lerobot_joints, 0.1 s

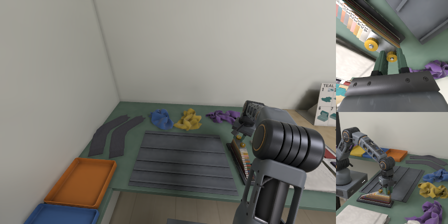R joints 18 31 84 0 65 -163, 545 -162 104, 0 0 -100, 58 82 0, 24. Torso joints 405. Base. Camera 26 176 628, 80 9 -59, 11 -99 0
{"j1.pos": 18.5, "j2.pos": 30.7, "j3.pos": 84.0, "j4.pos": -0.1, "j5.pos": 65.5, "j6.pos": -163.3, "grip.pos": 25, "t1.pos": 405.0, "forward.pos": 0.0, "left.pos": 0.0, "turn_left.pos": 0.0}

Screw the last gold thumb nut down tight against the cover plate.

{"j1.pos": 18.4, "j2.pos": 30.8, "j3.pos": 83.9, "j4.pos": -0.1, "j5.pos": 65.5, "j6.pos": -160.3, "grip.pos": 19, "t1.pos": 405.0, "forward.pos": 0.0, "left.pos": 0.0, "turn_left.pos": 0.0}
